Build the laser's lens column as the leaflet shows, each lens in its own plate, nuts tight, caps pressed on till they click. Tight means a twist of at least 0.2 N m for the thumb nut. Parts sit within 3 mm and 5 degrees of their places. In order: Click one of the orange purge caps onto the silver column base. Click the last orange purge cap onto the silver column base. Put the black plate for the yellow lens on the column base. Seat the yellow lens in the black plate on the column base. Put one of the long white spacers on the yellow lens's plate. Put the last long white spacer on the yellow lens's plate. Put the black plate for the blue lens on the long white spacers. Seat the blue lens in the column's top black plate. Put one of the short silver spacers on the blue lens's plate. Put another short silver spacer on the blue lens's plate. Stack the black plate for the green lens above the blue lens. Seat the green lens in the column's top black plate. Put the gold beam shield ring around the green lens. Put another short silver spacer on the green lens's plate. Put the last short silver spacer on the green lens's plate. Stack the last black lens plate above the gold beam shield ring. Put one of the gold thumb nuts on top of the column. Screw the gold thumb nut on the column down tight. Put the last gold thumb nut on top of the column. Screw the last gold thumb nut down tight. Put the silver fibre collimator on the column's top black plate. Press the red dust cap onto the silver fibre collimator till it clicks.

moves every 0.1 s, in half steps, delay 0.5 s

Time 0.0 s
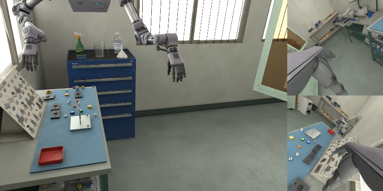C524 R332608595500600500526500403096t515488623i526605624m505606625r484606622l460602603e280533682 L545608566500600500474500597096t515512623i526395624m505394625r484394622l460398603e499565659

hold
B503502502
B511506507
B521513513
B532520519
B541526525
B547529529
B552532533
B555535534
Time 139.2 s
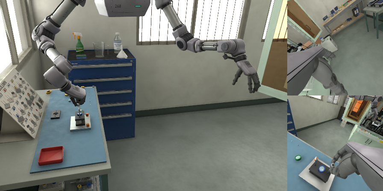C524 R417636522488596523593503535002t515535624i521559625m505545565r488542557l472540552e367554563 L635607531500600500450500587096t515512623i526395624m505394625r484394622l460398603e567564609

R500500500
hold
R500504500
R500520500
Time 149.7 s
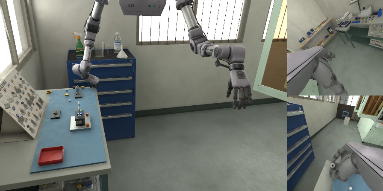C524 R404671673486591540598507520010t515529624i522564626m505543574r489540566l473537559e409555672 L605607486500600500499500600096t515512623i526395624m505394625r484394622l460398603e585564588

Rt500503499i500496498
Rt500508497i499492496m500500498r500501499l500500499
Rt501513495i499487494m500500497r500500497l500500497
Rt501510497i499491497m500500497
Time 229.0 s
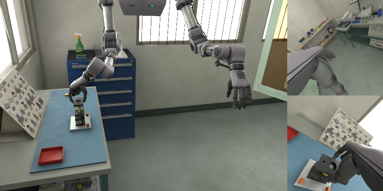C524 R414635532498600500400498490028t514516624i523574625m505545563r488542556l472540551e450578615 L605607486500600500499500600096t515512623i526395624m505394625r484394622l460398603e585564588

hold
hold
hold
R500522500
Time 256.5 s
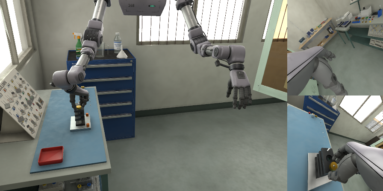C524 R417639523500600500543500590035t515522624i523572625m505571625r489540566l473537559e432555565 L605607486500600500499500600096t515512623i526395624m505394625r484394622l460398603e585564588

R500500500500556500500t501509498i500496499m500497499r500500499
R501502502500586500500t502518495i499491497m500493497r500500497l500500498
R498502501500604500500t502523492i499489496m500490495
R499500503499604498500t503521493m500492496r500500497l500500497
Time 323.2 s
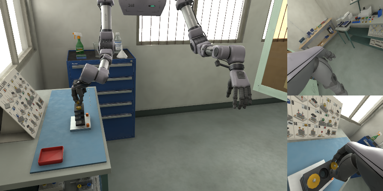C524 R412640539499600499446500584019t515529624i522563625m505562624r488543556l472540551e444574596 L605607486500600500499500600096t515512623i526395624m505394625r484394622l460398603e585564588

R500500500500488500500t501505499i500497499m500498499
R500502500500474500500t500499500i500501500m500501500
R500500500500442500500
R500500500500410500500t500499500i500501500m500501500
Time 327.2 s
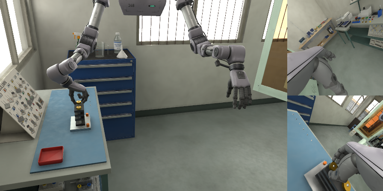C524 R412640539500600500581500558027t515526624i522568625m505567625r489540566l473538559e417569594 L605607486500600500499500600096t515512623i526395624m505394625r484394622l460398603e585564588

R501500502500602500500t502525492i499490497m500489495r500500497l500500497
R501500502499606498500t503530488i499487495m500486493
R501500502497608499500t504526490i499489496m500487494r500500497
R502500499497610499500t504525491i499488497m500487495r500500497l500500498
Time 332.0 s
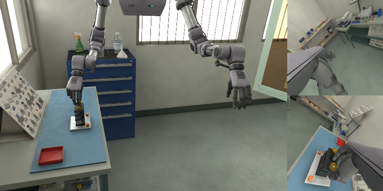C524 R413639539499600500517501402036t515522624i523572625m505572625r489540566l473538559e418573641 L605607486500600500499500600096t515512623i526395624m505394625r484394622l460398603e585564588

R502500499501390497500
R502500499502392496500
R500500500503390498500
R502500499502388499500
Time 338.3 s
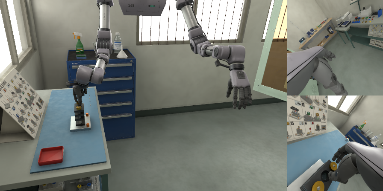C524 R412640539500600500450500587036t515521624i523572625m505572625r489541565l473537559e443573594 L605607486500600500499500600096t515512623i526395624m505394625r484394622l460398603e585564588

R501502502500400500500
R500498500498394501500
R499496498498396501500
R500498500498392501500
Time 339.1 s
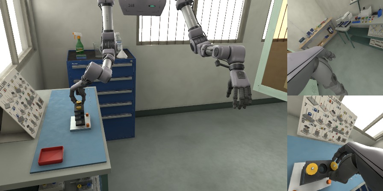C524 R412640539501600501400501509036t515521624i523572625m505572625r489540566l473537559e449578614 L605607486500600500499500600096t515512623i526395624m505394625r484394622l460398603e585564588

R498496501497394499500
R500496500499394498500
R500498500499396498500
R499500498499394498500
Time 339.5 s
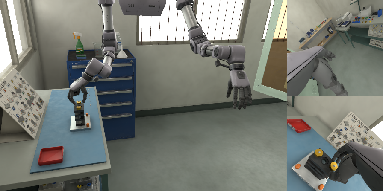C524 R413639539500600501422501438036t515521624i523572625m505572625r489540566l473537559e444578632 L606607486500600500499500600096t515512623i526395624m505394625r484394622l460398603e585564588

R499500498498396497500
R500500500498394497500
R500500500501394497500
R499500498501392497500
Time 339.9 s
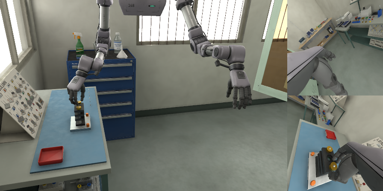C524 R413639539499600501478501403036t515521624i523572625m505572625r489540566l473537559e429575641 L605607486500600500499500600096t515512623i526395624m505394625r484394622l460398603e585564588

R499498498501394497500
R500498500501396497500
R500500500501396497500
R501500497502400496500
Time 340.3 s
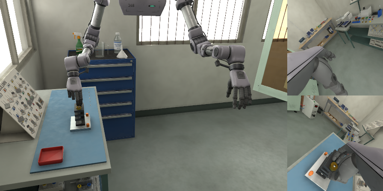C524 R413640539499600501551501414036t515521624i523572625m505572625r489540566l473537559e409571636 L605607486500600500499500600096t515512623i526395624m505394625r484394622l460398603e585564588

R502498499502436496500
hold
hold
hold
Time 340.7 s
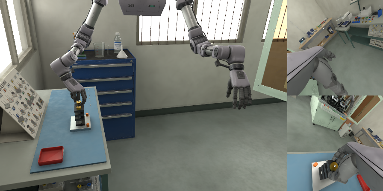C524 R412640539499600499598501482036t515522624i523572625m505572625r489540566l473537559e404569618 L605607486500600500499500600096t515512623i526395624m505394625r484394622l460398603e585564588

R500500496500502500500t500501500i500498500m500498500
R501500497500504500500t500505500i500495500m500495500
R499500498501506502500t500508500i499492500m500492500
R500500500501506502500t500511500i499490500m500490500
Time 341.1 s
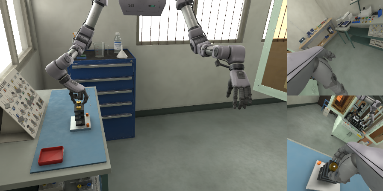C524 R413640539500600500600500501036t515522624i523572625m505572625r489540566l473537559e406569610 L605607486500600500499500600096t515512623i526395624m505394625r484394622l460398603e585564588

R500500500500506500500t500501500i500499500m500500499
R500500500499504498500t501507498i500498499m500499499r500500499l500501499
R500500500500506500500t503520493i499493497m500495496r500500497l500500498
R502500499500510500500t504532487i499486494m500487494l500500497
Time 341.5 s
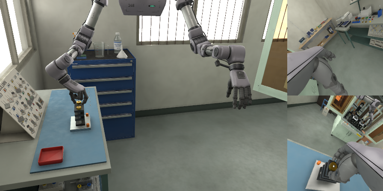C524 R413640539500600500600500498028t515525624i522568625m505567625r489540566l473537559e406570610 L605607486500600500499500600096t515512623i526395624m505394625r484394622l460398603e585564588

Ri499485494r500500497
Rt504532487i499483494m500486495r500500497l500500498
Rm500487495l500500498
Rr500500497l500500498
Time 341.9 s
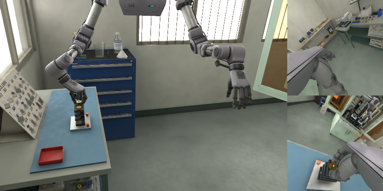C524 R412640539500600500600500494021t515528624i522565625m505564624r489540565l473538558e406569611 L605607486500600500499500600096t515512623i526395624m505394625r484394622l460398603e585564588

R503498501500504500500r500500497l500500498
R502498499500522500500
R502500499500542500500r500501497l500501498
R502498499499552498500
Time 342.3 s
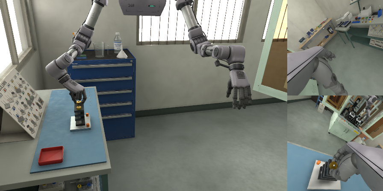C524 R412640539500600500600500491018t514529624i522563624m505562624r489540561l473537556e405569612 L605607486500600500499500600096t515512623i526395624m505394625r484394622l460398603e585564588

R502498499499554498500
R501500497500556500500i499485495r500501499l500501499
R501500497498552501500
R501498497497532499500
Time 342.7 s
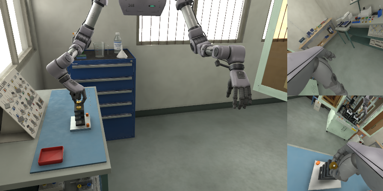C524 R412640539499600501597501476018t513529624i522563624m505562624r489540558l473538553e404569616 L605607486500600500499500600096t515512623i526395624m505394625r484394622l460398603e585564588

Rt507533486r500501499l500501499
hold
hold
R501500497500518500500
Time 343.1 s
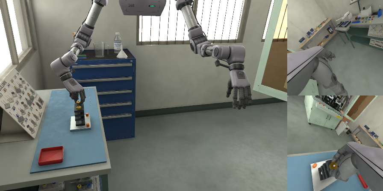C524 R412640539500600501580501441018t513529624i522563625m505562624r488542556l473539552e403569627 L605607486500600500499500600096t515512623i526395624m505394625r484394622l460398603e585564588

R501500497501538502500
R501500497501548502500
R501500497498548501500
R501500497498548501500
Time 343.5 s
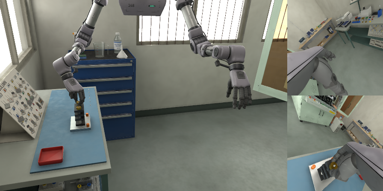C524 R412640539501600500576500436018t513529624i522563625m505562624r488543555l472540551e403569628 L605607486500600500499500600096t515512623i526395624m505394625r484394622l460398603e585564588

R501500497498546501500
R501500497498548501500
R501500497500548500500t508532486
R501500497501548502500
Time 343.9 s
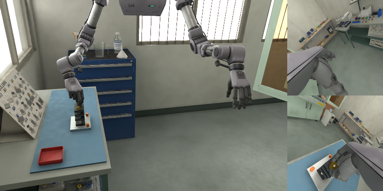C524 R412640539501600500551500414018t513529624i522563625m505562624r488543555l472540551e407570635 L605607486500600500499500600096t515512623i526395624m505394625r484394622l460398603e585564588

R501500497501546502500
R501500497499530503500
hold
hold
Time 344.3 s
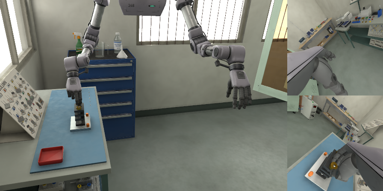C524 R412640539501600500519500402018t513529624i522563625m505562624r488543555l472540551e415572640 L605607486500600500499500600096t515512623i526395624m505394625r484394622l460398603e585564588

hold
R500500496500522500500
R498500497500546500500t509533486
R498500497500556500500
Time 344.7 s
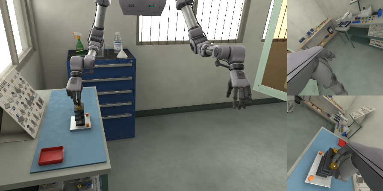C524 R412640539500600500502500400018t513529624i522563625m505562624r488543555l472540551e422574641 L605607486500600500499500600096t515512623i526395624m505394625r484394622l460398603e585564588

R498500497501554502500
R498500497501554502500
R498500497501552502500
R498498497499534503500
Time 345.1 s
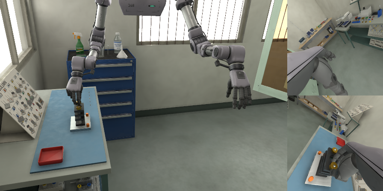C524 R412640539501600500481500402018t513529624i522563625m505562624r488543555l472540551e426575641 L606607486500600500499500600096t515512623i526395624m505394625r484394622l460398603e585564588

hold
R499500498501504502500
hold
R498500497501504502500t511533486m500487494
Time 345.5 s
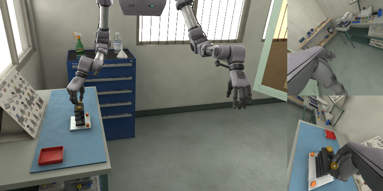C524 R412640539501600500450500413018t513529624i522562625m505562624r488543555l472540551e435577639 L606607486500600500499500600096t515512623i526395624m505394625r484394622l460398603e585564588

R496500498501518502500
R496500498500530500500
R497500499500524500500
hold
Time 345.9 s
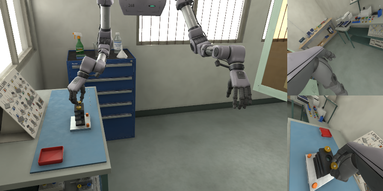C524 R413640539501600500445500416018t512529624i522562625m505562624r488543555l472540551e437577639 L605607486500600500499500600096t515512623i526395624m505394625r484394622l460398603e585564588

hold
Rt507525491i499489496m500490496
Rt503509498i500496499m500496499
Rt500499500i500501500m500501500
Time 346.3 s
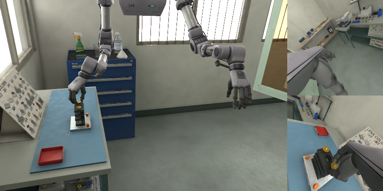C524 R412640539501600499434500425018t514529624i522562625m505562624r488543555l472540551e439577637 L606607486500600500499500600096t515512623i526395624m505394625r484394622l460398603e585564588

R497500499
Ri500501500m500501500
Rt501501500i500501500m500501500
Rt501499500i500503500m500503500
Rt501494499i501508500m500507500r500499503l500499502
Rt502491499i501511500m500511500r500498506l500499504
Rt501491500m500509501r500497507l500499505
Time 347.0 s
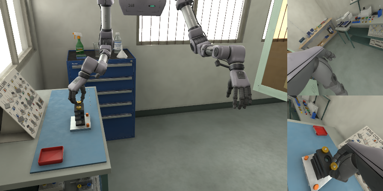C524 R412640538500600499433500425023t513526624i522564625m505563624r488543555l472540551e440577637 L605607486500600500499500600096t515512623i526395624m505394625r484394622l460398603e585564588

Rt501496501r500498506l500499505
Rm500502501r500500505l500499504
R500496500l500499503
R500480500t500501500
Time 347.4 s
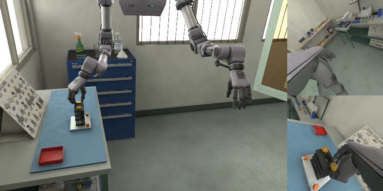C524 R412640538500600499433500425034t514521624i523571625m505570624r488541558l473539553e440577637 L605607486500600500499500600096t515512623i526395624m505394625r484394622l460398603e585564588

R500464504500502500500r500500501l500500501
R493454526500512500500
R484460553502524499500
R476484579503528501500
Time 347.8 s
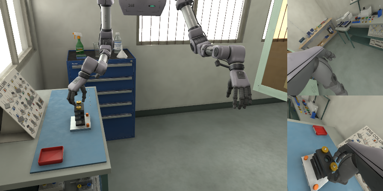C524 R412640538500600500433500425044t515517625i523576625m505575625r489540565l473538558e440577637 L605607486500600500499500600096t515512623i526395624m505394625r484394622l460398603e585564588

R473508592501528502500
R471522601500526500500
R468524603500526500500
R468522603500526500500
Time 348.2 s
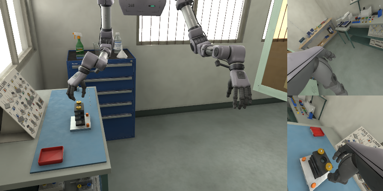C524 R411631544501600500427500432043t515517624i523576625m505575625r489540566l473538559e439576642 L605607486500600500499500600096t515512623i526395624m505394625r484394622l460398603e585564588

R470522599500526500500
R472522598500526500500
R470522599501526502500
R469522602503528501500
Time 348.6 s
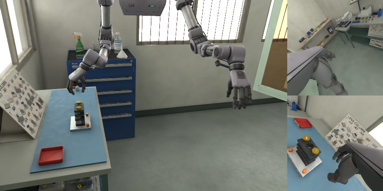C524 R404634564501600500415500447043t515517624i523576625m505575625r489540566l473538559e435571658 L605607486500600500499500600096t515512623i526395624m505394625r484394622l460398603e585564588

R470522599502526499500
R471522601500528500500
R469522602500528500500
R470522599500528500500
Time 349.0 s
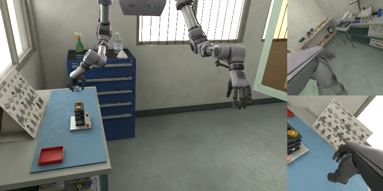C524 R398639586500600499406500465043t515517624i523576625m505575625r489540566l473538559e430562672 L605607486500600500499500600096t515512623i526395624m505394625r484394622l460398603e585564588

R470522599501528502500
R470522603501530502500
R470522603502530499500
R470522599502530499500
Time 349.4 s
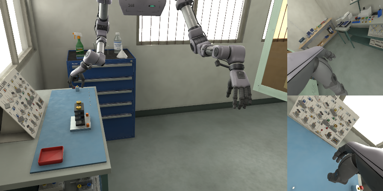C524 R392644607501600499401500485043t515517624i523576625m505575625r489540566l473538559e425553681 L605607486500600500499500600096t515512623i526395624m505394625r484394622l460398603e585564588

R471520596500528500500
R474518587500524500500
R478514575501520502500
R488508541501512502500
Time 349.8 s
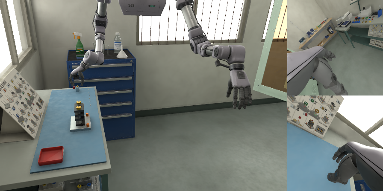C524 R384649631501600499400501509043t515517624i523576625m505575625r489540566l473538559e421546687 L605607486500600500499500600096t515512623i526395624m505394625r484394622l460398603e585564588

hold
hold
R500500500
hold
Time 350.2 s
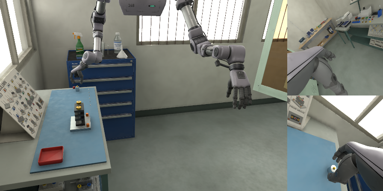C524 R380652647500600499403500524043t515517624i523576625m505575625r489540566l473538559e418541690 L605607486500600500499500600096t515512623i526395624m505394625r484394622l460398603e585564588

hold
hold
R497528502
R490554504
R492560503
